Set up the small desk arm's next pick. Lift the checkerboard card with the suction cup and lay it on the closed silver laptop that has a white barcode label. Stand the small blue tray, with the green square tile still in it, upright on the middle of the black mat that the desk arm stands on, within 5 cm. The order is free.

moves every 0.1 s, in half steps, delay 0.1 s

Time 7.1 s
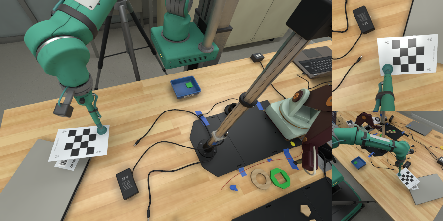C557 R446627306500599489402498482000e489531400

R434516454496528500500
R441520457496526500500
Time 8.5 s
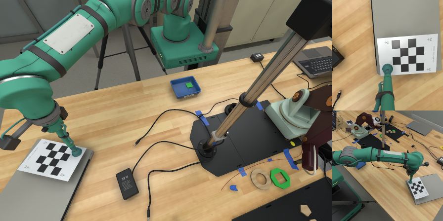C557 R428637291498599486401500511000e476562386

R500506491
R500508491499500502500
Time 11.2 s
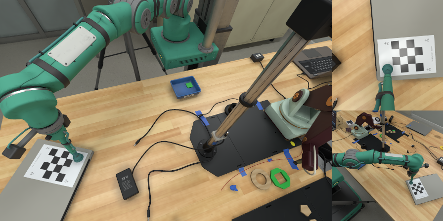C557 R428643288498599485401499511040e475568384

R503478504500498500500
R507464508
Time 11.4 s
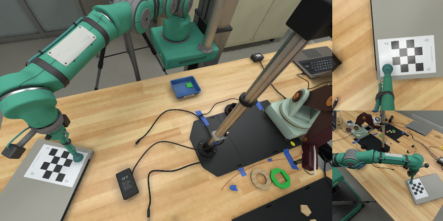C557 R428642288498599485401499511040e475568384

R516450517502494501500
R525438525502490501500
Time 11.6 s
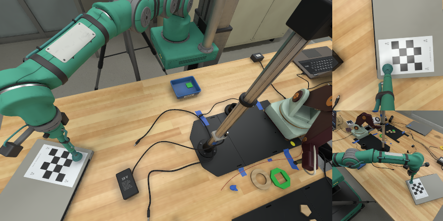C557 R428639288498599485401499511040e476565385

R536448530502488501500
R541460533504486502500
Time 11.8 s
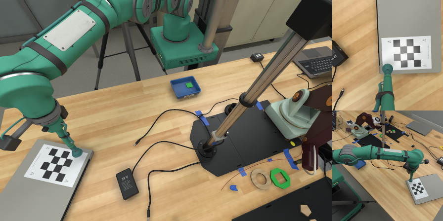C557 R430633291498599485400499507040e478557387

R547468536504484502500
R553478541504484500500
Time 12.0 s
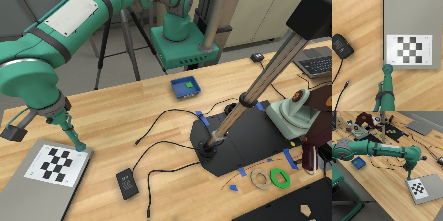C557 R435629294498599486400498502040e481548390

R558486549504484500500
R561494551504484500500
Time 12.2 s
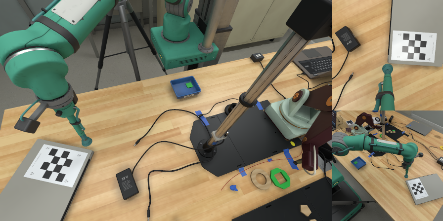C557 R440626298498599487400497496040e484540394

R568494556504482500500
R574498562506482501500
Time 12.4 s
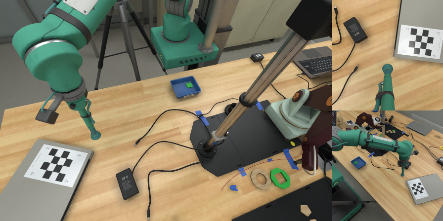C557 R447626303498599488401497490040e488533399

R577502568506482501500
R582506573504480500500
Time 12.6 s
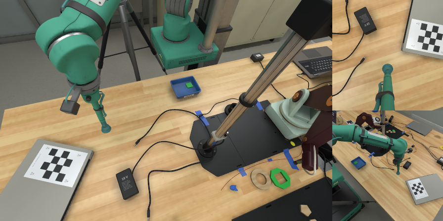C557 R455626310498599489402497482040e493526404

R582504575504480500500
R583502574504480500500
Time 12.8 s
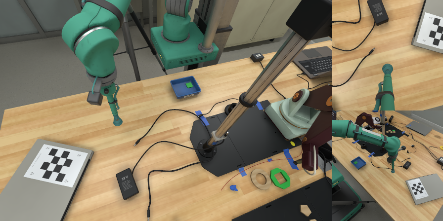C557 R463627318499600491403496475040e498520410

R586500573507480499500
R587498571507480499500
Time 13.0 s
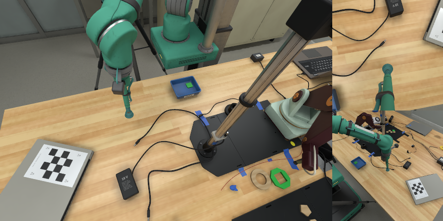C557 R472627326498600491405496468040e503515417

R586496573505480498500
R585492574505482498500
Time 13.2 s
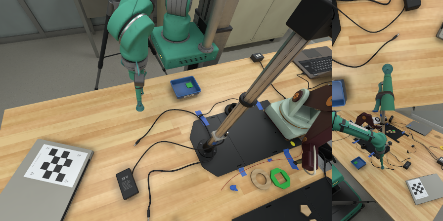C557 R482628333499600493408496461040e508511423

R585492574505482498500
R583494574505480498500
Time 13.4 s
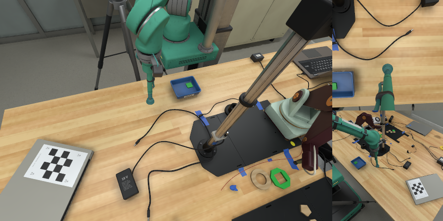C557 R491627341499600495411497454040e512507429

R581498574505480498500
R581502574505480498500
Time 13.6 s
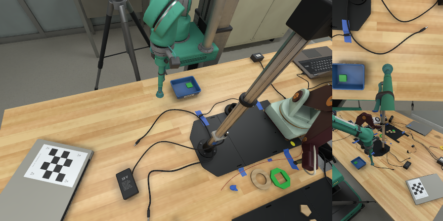C557 R501627349499600496415497448040e515504436

R582510573505480498500
R578518571505482498500
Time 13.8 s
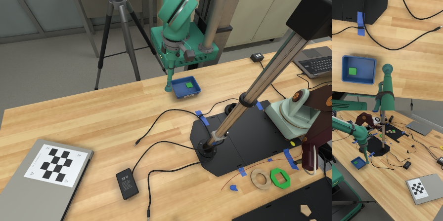C557 R509627357499600497419498441040e518502443

R567526558504486497500
R551532545504488497500
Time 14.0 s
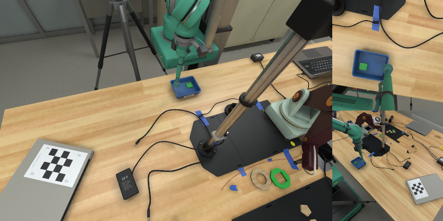C557 R518629365499600499424498436040e520501448

R532532528504492497500
R516528513
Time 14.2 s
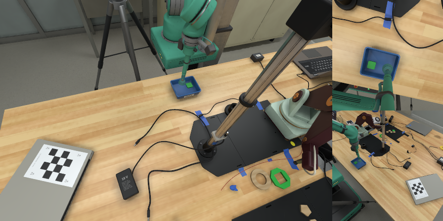C557 R524633370499600500427499432040e522501450

R504516505
hold
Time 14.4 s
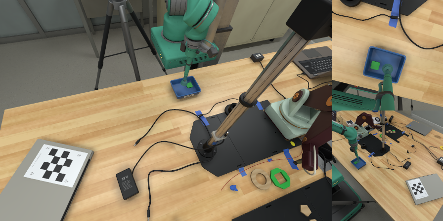C557 R526636371500600500427500431040e522502449

R499498502
hold
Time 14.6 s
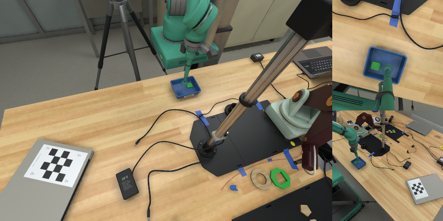C557 R526637372500600501427500431040e522502448

R499500502500500500460
R499508502
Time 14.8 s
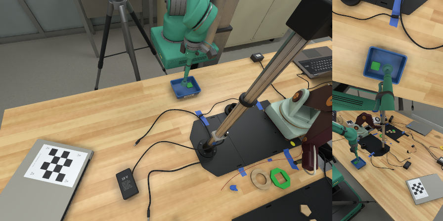C557 R526637372500600501427501431040e522502448

R501518503
R501528503
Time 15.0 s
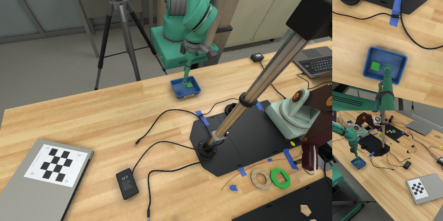C557 R526638372500600501427500431000e522502448

R501532503
R500528500
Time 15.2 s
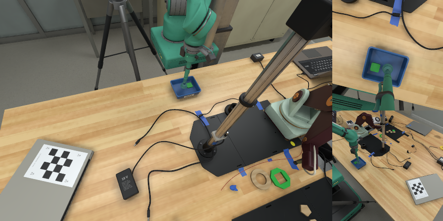C557 R527642372500600501427501431000e522503446

R500522500
R499516502
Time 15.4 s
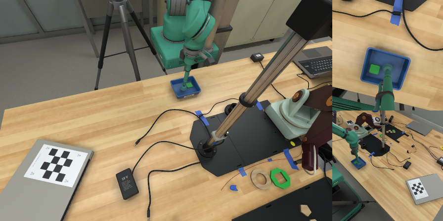C557 R527645372500600501427501431000e522504444

R499512502
R499508502
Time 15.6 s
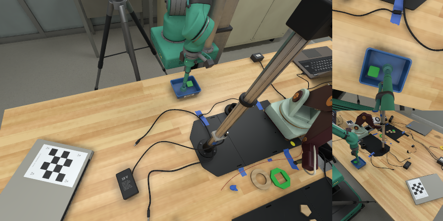C557 R527647372500600501427501431000e523505442

R497508501
hold
